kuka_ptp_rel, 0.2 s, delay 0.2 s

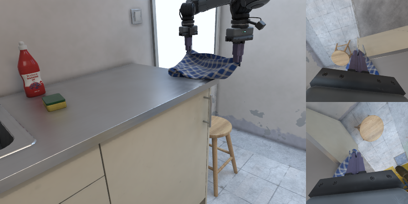R joints 16 2 -25 72 -63 -80 -48, 423 -63 1003, 0 0 -100, -71 -70 0, 3. L joints -45 24 -11 122 -27 -71 6, 130 230 1008, 0 1 -100, 71 71 0, 2. Torso joints 755. Base. Camera 62 1174 1203, 41 -83 -38, -91 -42 -7

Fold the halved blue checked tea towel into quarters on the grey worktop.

R: PTP_REL {A1 0.12, A2 0.00, A3 0.02, A4 -0.09, A5 0.02, A6 0.02, A7 -0.05}
R: GRIP(0.0)
L: PTP_REL {A1 0.12, A2 -0.13, A3 0.06, A4 -0.03, A5 -0.12, A6 -0.07, A7 -0.03}
L: GRIP(0.9)
SET_base({forward -1.4, left -64.7, turn_left 3.23})
